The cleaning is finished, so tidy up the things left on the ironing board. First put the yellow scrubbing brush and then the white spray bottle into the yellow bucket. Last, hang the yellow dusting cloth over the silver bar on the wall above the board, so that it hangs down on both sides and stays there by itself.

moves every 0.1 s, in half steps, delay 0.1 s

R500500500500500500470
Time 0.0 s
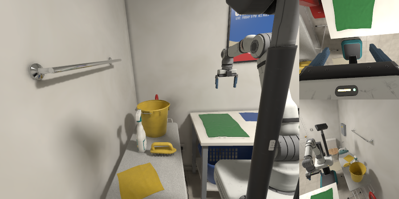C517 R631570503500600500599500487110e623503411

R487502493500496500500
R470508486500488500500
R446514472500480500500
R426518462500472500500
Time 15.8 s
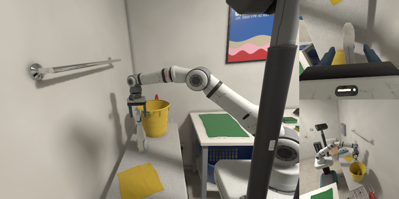C517 R474595462499600500401499512073e553531412

R500500500499500499460
R500500500500500500460
R500498500501500501460
R500498500500500500460
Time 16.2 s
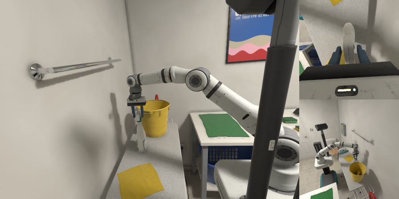C517 R474595462500600500401500512037e552532412

R500500500500500500467
R500500500
hold
hold
R500480500
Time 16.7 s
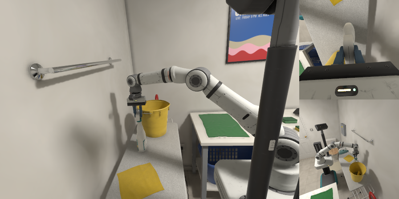C517 R474594462500600500401500512024e553532412

R500456500
R504424498
R510400498504502504500
R517390496506506508500
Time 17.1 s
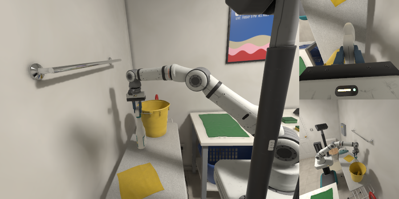C517 R475584462500600499401500512024e553532412

R522390496508508512500
R529388495506508514500
R531388496508508512500
R530390497508508512500
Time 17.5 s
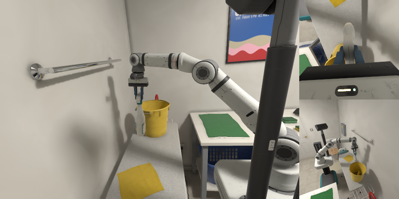C517 R479562461492600504402492517024e559523409

R530390497508508512500
R530390497508510512500
R536394503508512512500
R543412524506520514500
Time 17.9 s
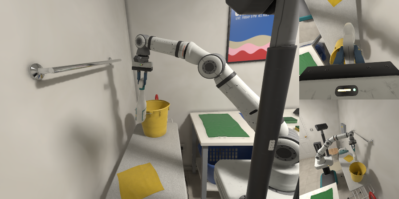C517 R486539460486598510404484524024e565518406

R556434546505528513500
R562462565503536508500
R561484572499538504500
R558496575497538506500
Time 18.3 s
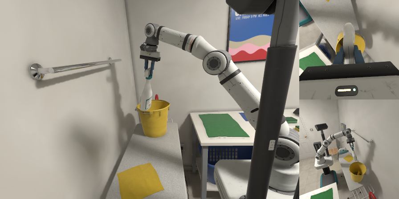C517 R498528471482597515413477544024e571515408

R560500577497538506500
R561498572499538504500
R555498564497534503500
R540498554499526504500
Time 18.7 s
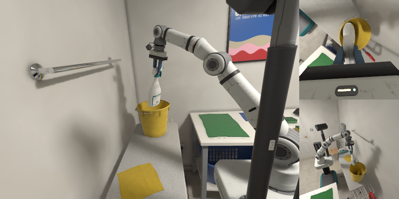C517 R511529487485597517429477567024e575517416

R530496538502518504500
R518492516503510503500
R506492503501504501500
hold
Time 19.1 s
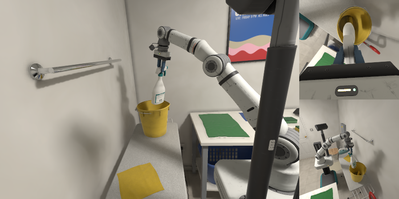C517 R516530494485597518438476575024e576519421

hold
R497514503501500501500
R492534506499500499500
R488560510494500495500
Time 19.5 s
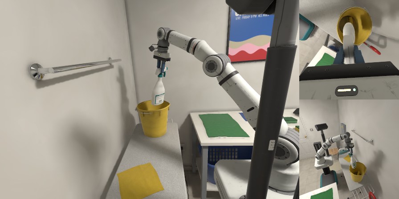C517 R515532494485597518438477575024e576519421

R484576518493500493500
R484586520493500493500
R485586519491500492500
R485588519491500492500
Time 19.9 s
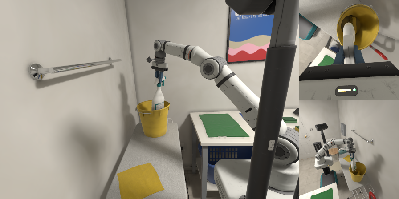C517 R512550498490599512437485576024e574522423

R484590518490500493500
R485586516490500493500
R486582515491500492500
R488578516495500493500
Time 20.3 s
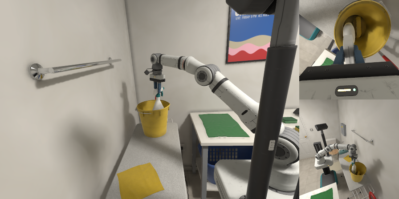C517 R508570502496600503436495577024e569531430

R491570510496500496500
R497552503
R499540501497500497500
R500530500
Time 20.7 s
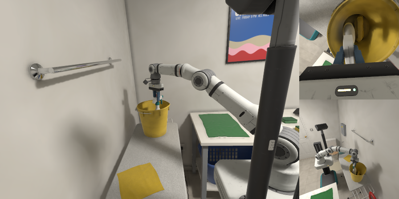C517 R506585505499600501436499577024e566537433

R500528497
R501526496
R503520497
R501510499
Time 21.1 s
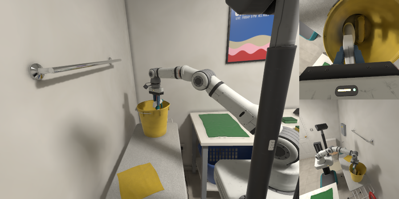C517 R506593505500600500436499577024e566537433

hold
hold
R501502499500500500536
hold
hold
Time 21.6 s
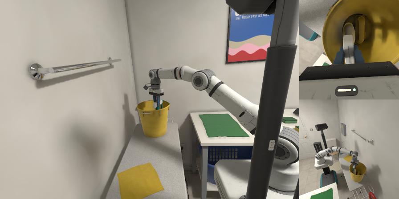C517 R506593505500600500436500577024e566537433

hold
hold
hold
hold
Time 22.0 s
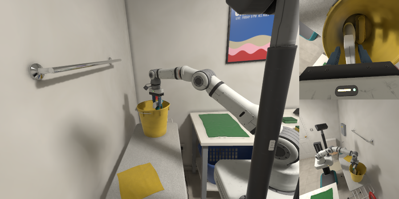C517 R506594505500600500436500577052e566537433

hold
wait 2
R500478500
R501452499501500501500
R500426494503500503500
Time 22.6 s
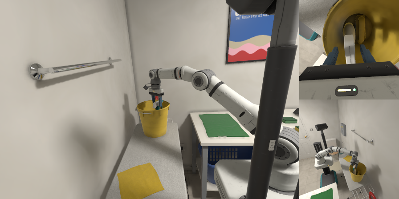C517 R506592505500600500436500577060e566537433

R492416485503498503500
R474440454501494501500
R456474421500490500500
R445502400499488499500
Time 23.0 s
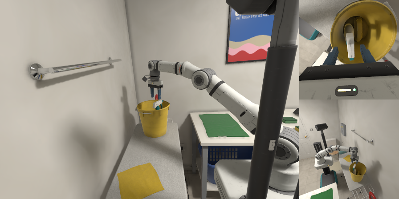C517 R504578501498600502435497576060e566535430

R442520395499486499500
R441534399497486497500
R442540400497486497480
R444548402499488499500
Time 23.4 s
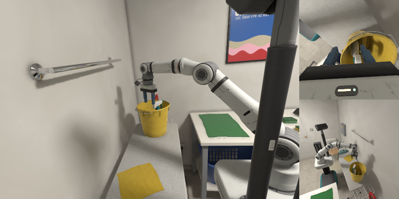C517 R492581479499600501428499569060e563526418

R447556405500488500500
R449562407499490501500
R451568411497490500500
R453574416499490499500
